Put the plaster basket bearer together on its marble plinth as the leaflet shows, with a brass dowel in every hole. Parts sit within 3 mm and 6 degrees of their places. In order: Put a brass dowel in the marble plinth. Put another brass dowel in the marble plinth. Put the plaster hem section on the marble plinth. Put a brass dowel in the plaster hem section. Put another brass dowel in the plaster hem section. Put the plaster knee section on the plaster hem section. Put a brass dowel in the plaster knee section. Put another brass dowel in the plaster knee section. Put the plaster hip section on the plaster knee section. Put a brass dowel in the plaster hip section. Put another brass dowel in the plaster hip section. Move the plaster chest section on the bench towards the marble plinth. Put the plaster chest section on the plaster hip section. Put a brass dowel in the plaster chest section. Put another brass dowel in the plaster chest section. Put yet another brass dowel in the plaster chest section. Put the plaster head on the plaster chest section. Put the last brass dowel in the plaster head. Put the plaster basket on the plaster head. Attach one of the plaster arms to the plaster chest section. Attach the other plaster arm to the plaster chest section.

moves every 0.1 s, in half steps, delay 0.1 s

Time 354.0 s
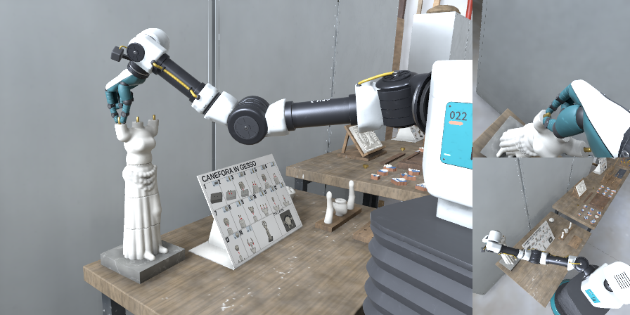C513 R423534509497600502413496549000t515536624i516555625m506544567r490541559l479540554e511529479

R508476502500506500500t500492500i499509500m500500501l500500501
R512458507500512500500t500481500i499520500m500499503r500499503l500500502
R519442513500518500500t500475500i499524500m500498504r500498503
R529436520500520500500t500481500i499520500m500499504r500498503l500500502
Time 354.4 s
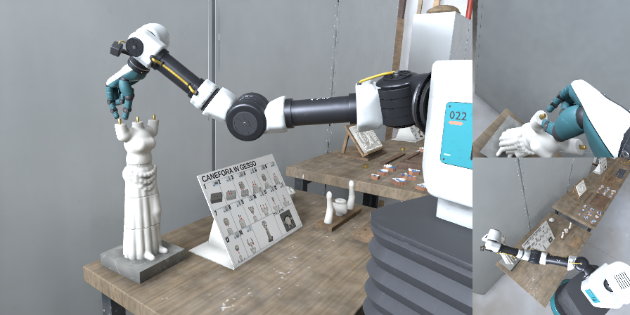C513 R424530510497600502415496552012t515527624i516565626m506544568r490541561l478540555e510526477

R533442524500516500500i500511500m500501504r500500502l500500502
R529454522500510500500m500501503r500500502
R519472513r500500502l500500502
R510488505500502500500m500500501r500500502
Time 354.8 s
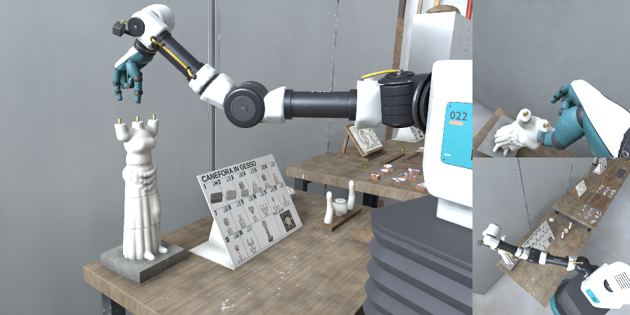C513 R429519515497600502421496561041t515508624i515585626m506543573r490540564l478540557e510519476

hold
Rm500500501l501499501
R504496498
B499500497
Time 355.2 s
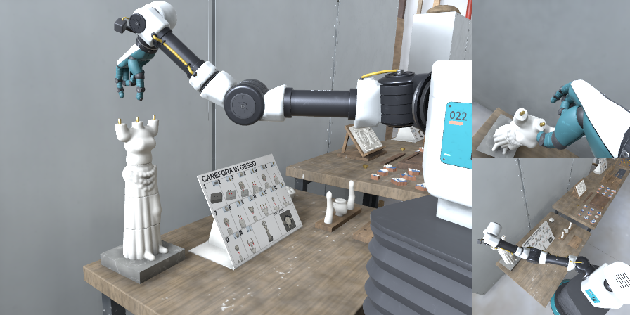C513 R429518515497600502422497562041t515508624i515585626m506543574r490540566l478540559e510518476

B497501489
B495502477
B492503464
B489504454
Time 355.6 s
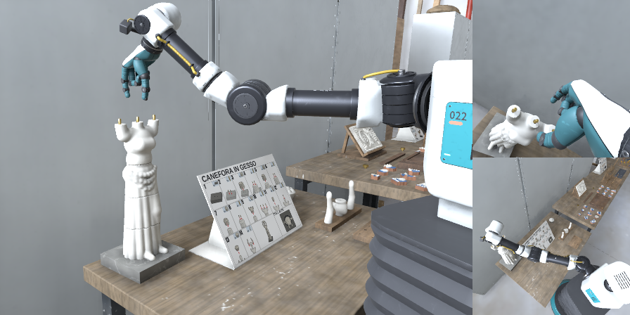C513 R434518522498600503424497565041t515508624i515585626m506543574r490540566l479539559e513518480

B487504444
B486505436
B484506430
B483506427
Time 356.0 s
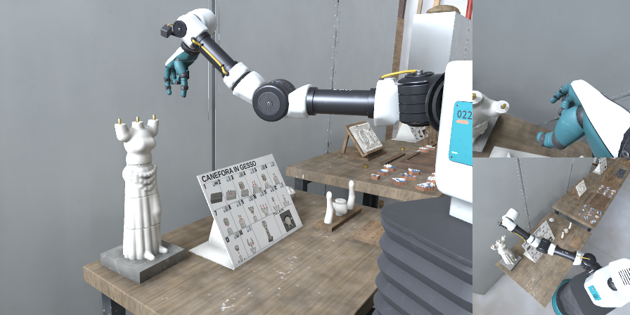C513 R460518552498600503436497577041t515508624i515585626m506543574r490540566l479539559e531518498

B483507425
B483507424
B483506426
B485506432
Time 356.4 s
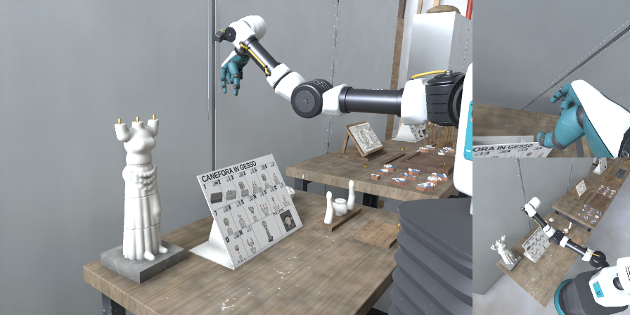C513 R496518581499600503452497588041t515508624i515585626m506543574r490540566l479539559e559518515

B486506438
B488504447
B490503456
B492503467
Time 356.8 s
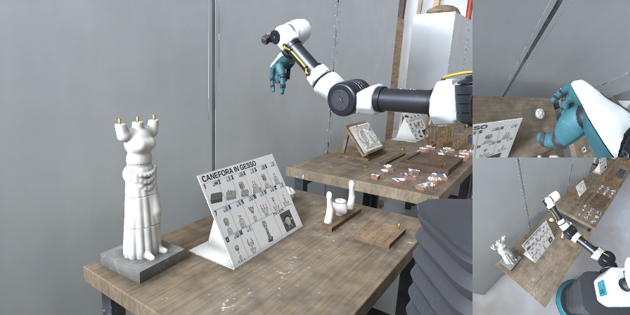C513 R543518604499600503472496596041t515508624i515585626m506543574r490540566l479539559e585518525

B495502479
hold
hold
hold
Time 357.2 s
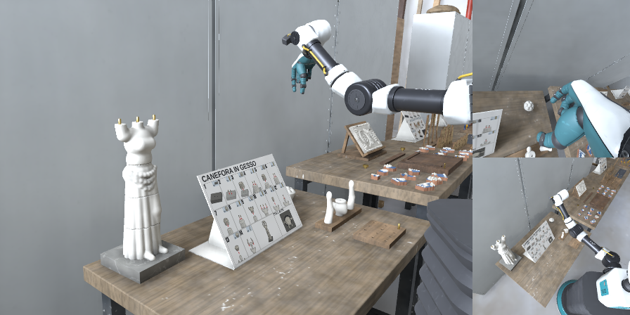C513 R559518609499600503479496598041t515508624i515585626m506543574r490540566l479539559e595518528

hold
hold
hold
hold
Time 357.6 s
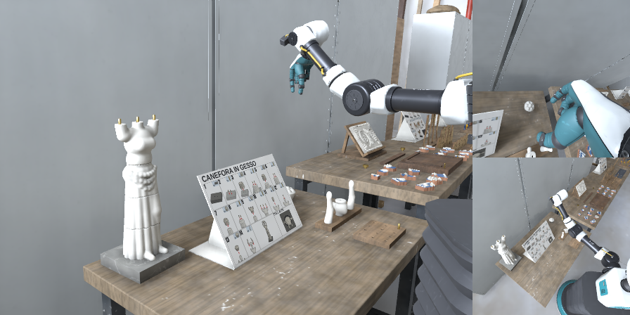C513 R557518609500600503479497598041t515508624i515585626m506543574r490540566l479539559e595518528

hold
hold
R510520501498506500500
R520546505498514500500
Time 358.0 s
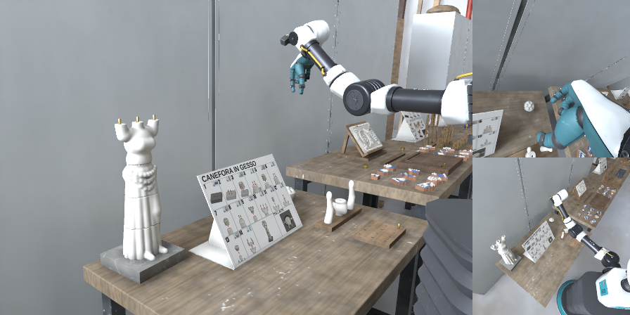C513 R558518609499600503479497598041t515508624i515585626m506543574r490540566l479539559e595518528

R533574512496524498500
R541592515496530498500
R547604515496532498500
R551610513498534496500
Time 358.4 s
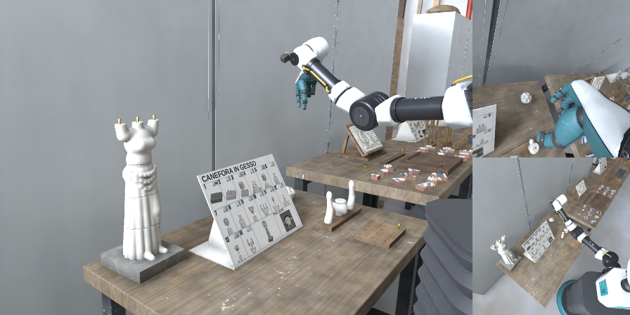C513 R564535612501600501497499600041t515508624i515585626m506543574r490540566l479539559e601528530

R553612511498534496500
R554612509498532498500
R556610507498530498500
R558610504498530498500
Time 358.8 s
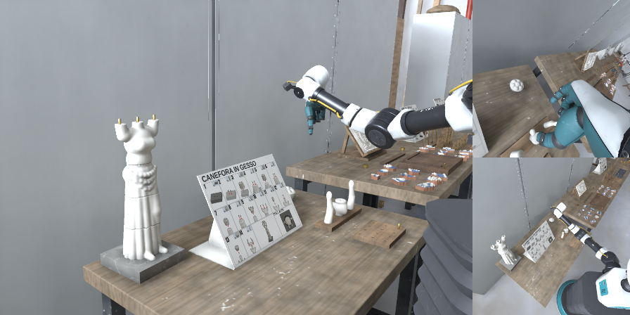C513 R575559615504600499520500598041t515508624i515585626m506543574r490540566l479539559e614541533

R560610500498530498500
R560608498500530498500
R562610494502530498500
R565608492502528500500
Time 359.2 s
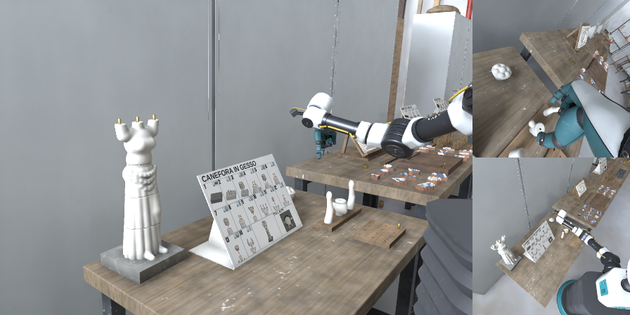C513 R587583616505600497540501591041t515508624i515585626m506543574r490540566l479539559e626549534

R569604490504528502500
R571602486504528504500
R565594484504524506500
R557582485504520506500
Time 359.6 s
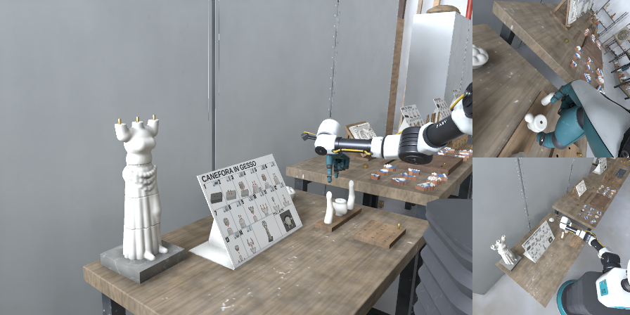C513 R600605614503600499558500582041t515508624i515585626m506543574r490540566l479539559e638554533

R537564488502514504500
R521550491
R506526494
hold
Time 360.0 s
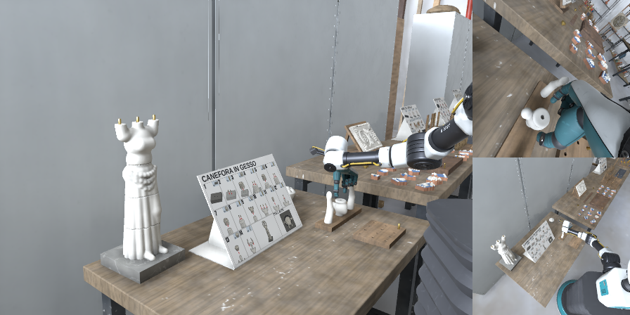C513 R607618613500600500564500577041t515508624i515585626m506543574r490540566l479539559e643558530

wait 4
R500494496
hold
R500494498
hold
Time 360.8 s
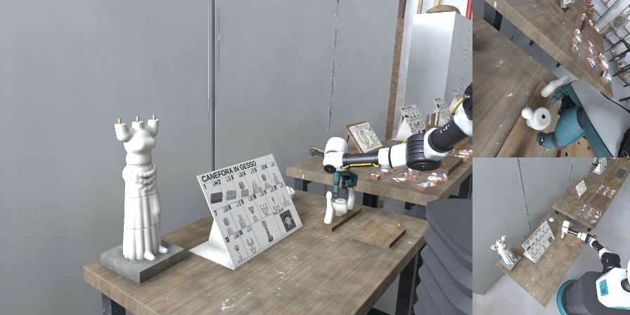C513 R607619613500600500564500577041t515508624i515585626m506543574r490540566l479539559e643558530

hold
hold
R506510496500504500500
R510524497502508500500
R508540496
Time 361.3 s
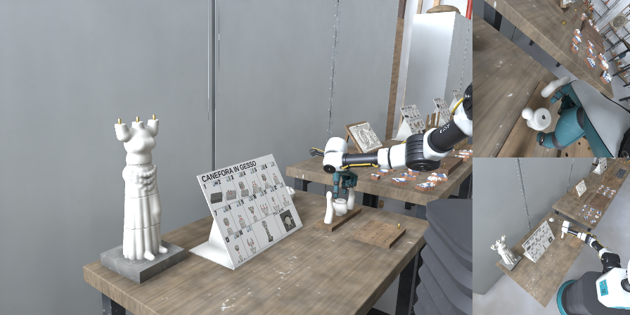C513 R607619613500600500565500576041t515508624i515585626m506543574r490540566l479539559e641559530

R504544496
R502542494
R500532494500500500500
R500516494
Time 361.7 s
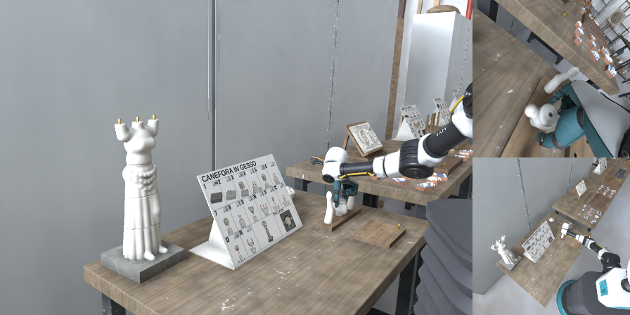C513 R608629613500600500567500575041t515508624i515585626m506543574r490540566l479539559e636563526

hold
hold
R502500496
hold
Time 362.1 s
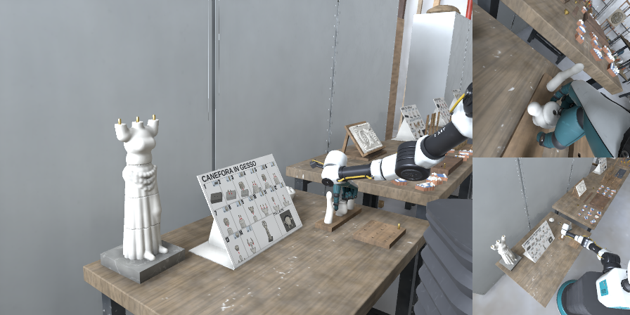C513 R608631613500600500566500575041t515508624i515585626m506543574r490540566l479539559e633564525

hold
Rt500505500i500496500
hold
Rt500505500
Rt500504500i500496500
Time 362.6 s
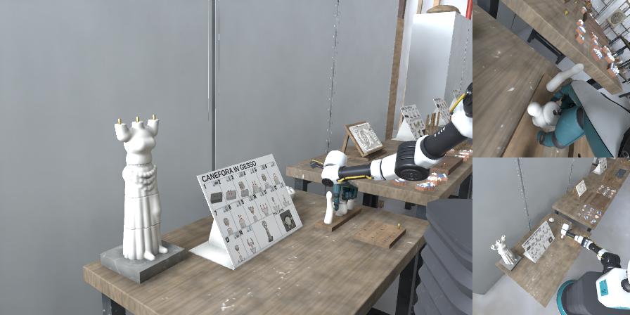C513 R608631613500600500567500575037t515511624i515582626m506543574r490540566l479539559e633564525

Rt500504500i500495500
hold
Rt500504500i500494500
Rt500504500i500494500
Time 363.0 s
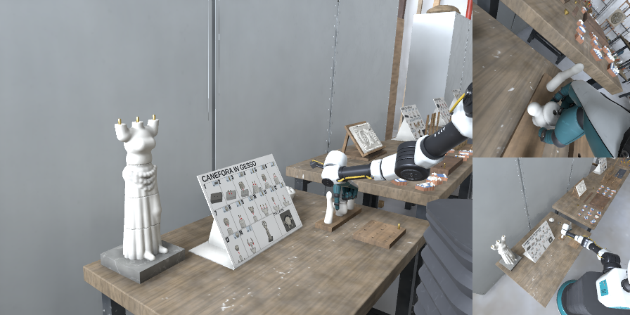C513 R608631613500600500567500575030t515516624i515577626m506543574r490540566l479539559e633564525

Rt500504500i500494500
Rt500504500i500494500
Rt500503500i500495499
Rt501509498i501489497m500500498r500501498l500500498
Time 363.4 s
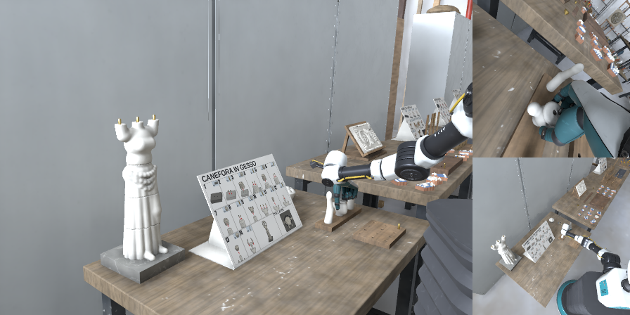C513 R608631613500600500567500575024t515519624i515572626m506543574r490540566l479539559e633564525

Rt501516497i502483496m500500497r500500497
Rt501517496i502483495m500500497l501500497
Rt501518496i502483495m500500497r500500497
Rm500500497r500500497l501501498
Ri502483496m500500497r500500497l500500498
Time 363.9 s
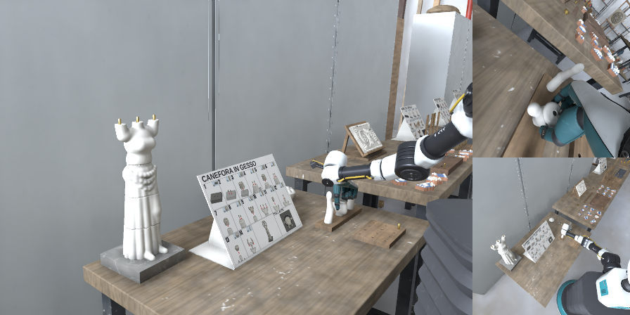C513 R608631613500600500567500575022t515520624i515570625m507543570r490540563l479539557e633564525

Rm500500497r500500497l500500498
hold
Rm500500497r500501497l500501498
hold
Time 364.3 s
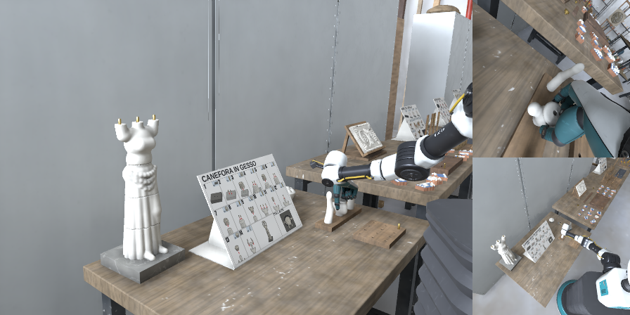C513 R608631613500600500566500575022t515520624i515570625m507544567r490540560l479540554e633564525

hold
R500482494m500501498r499501498l500501498
R500466494
R502454496
R498450496t501514497i502484496m500501499r500502499
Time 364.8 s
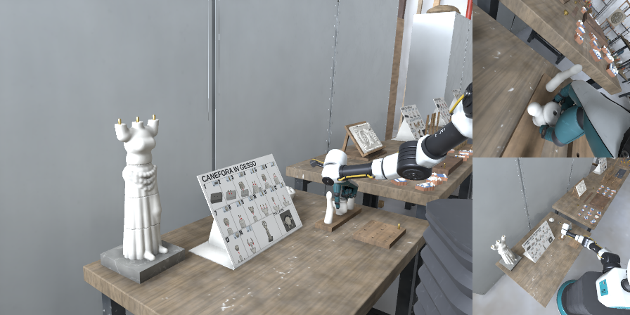C513 R608630613500600500567500575022t515520624i515571625m507544564r490541557l478541552e636564526

R486444495t500509499i501490498
R468436494500498498500t500507499i501491498
R442424490498494496500t500509499i501490498
R423414485498492496500t501512498i502488497
